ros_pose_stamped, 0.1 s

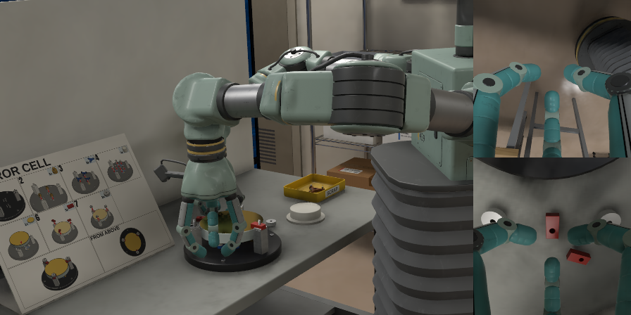R 539 -361 34, 0 0 -100, 93 -36 0, 36, tips 0 -26 133, 22 13 133, -22 13 133. L 534 263 210, 0 0 -100, 0 -100 0, 29, tips 0 23 146, 20 -11 147, -19 -11 147. Base. Camera 491 1294 647, 0 -96 -27, -100 2 -6
right_pose: {position: {x: 0.5392, y: -0.3608, z: 0.0336}, orientation: {x: 0.824, y: 0.566, z: 0.000, w: 0.001}}
right_gripper: {position: 0.0359}
right_thumb: {thumb_x: 0.0000, thumb_y: -0.0261, thumb_z: 0.1330}
right_index: {index_x: 0.0224, index_y: 0.0130, index_z: 0.1328}
right_middle: {middle_x: -0.0224, middle_y: 0.0130, middle_z: 0.1326}
left_pose: {position: {x: 0.5336, y: 0.2628, z: 0.2104}, orientation: {x: 1.000, y: 0.000, z: -0.001, w: 0.001}}
left_gripper: {position: 0.0293}
left_thumb: {thumb_x: 0.0000, thumb_y: 0.0230, thumb_z: 0.1463}
left_index: {index_x: 0.0196, index_y: -0.0111, index_z: 0.1468}
left_middle: {middle_x: -0.0193, middle_y: -0.0113, middle_z: 0.1467}
base: {forward: 0.0000, left: 0.0000, turn_left: 0.000}

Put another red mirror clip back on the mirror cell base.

right_pose: {position: {x: 0.5394, y: -0.3604, z: 0.0314}, orientation: {x: 0.826, y: 0.564, z: 0.000, w: 0.001}}
right_gripper: {position: 0.0360}
right_thumb: {thumb_x: 0.0000, thumb_y: -0.0260, thumb_z: 0.1330}
right_index: {index_x: 0.0229, index_y: 0.0132, index_z: 0.1328}
right_middle: {middle_x: -0.0224, middle_y: 0.0131, middle_z: 0.1326}
left_pose: {position: {x: 0.5335, y: 0.2628, z: 0.2105}, orientation: {x: 1.000, y: 0.000, z: -0.001, w: 0.001}}
left_gripper: {position: 0.0296}
left_thumb: {thumb_x: 0.0000, thumb_y: 0.0232, thumb_z: 0.1464}
left_index: {index_x: 0.0200, index_y: -0.0112, index_z: 0.1469}
left_middle: {middle_x: -0.0197, middle_y: -0.0114, middle_z: 0.1468}
base: {forward: -0.0001, left: -0.0001, turn_left: 0.000}
